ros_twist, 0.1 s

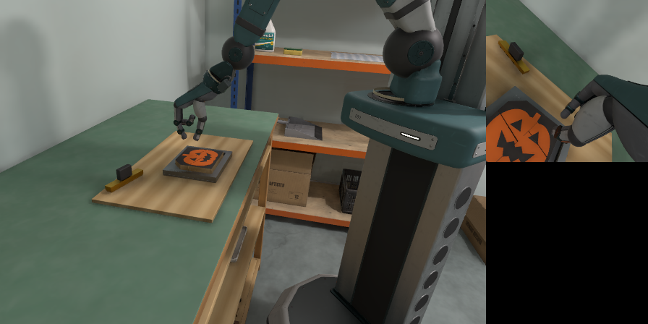R 454 -291 80, 3 4 -100, 74 -67 -1, 8, tips 15 30 125, 16 62 125, 6 44 74. Base. Camera 741 448 378, -47 -77 -42, -86 50 5

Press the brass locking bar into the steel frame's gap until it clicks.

twist: {linear: {x: 0.228, y: 0.011, z: 0.015}, angular: {x: 0.12, y: -0.09, z: 0.07}}
gripper: {position: 0.001}
thumb: {thumb_x: 0.002, thumb_y: 0.015, thumb_z: 0.008}
index: {index_x: 0.001, index_y: -0.016, index_z: 0.000}
middle: {middle_x: 0.000, middle_y: 0.000, middle_z: 0.000}
cmd_vel: {linear: {x: 0.000, y: 0.000}, angular: {z: 0.00}}
